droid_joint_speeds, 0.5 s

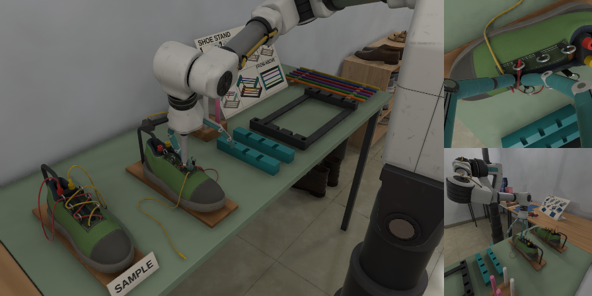R joints 75 23 -104 115 61 -93 153, 484 -39 913, 16 -24 -96, 52 -80 29, 78, tips 0 -11 199, 9 6 200, -99 57 192. Torso joints 480. Camera -10 487 1419, 51 -67 -54, -80 -61 1

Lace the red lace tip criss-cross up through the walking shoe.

[-0.01, 0.00, -0.01, -0.01, -0.01, 0.01, -0.01, 0.55, 0.000, 0.000, 0.000, 0.000, 0.000, 0.000, 0.000, 0.000, 0.000, 0.000]
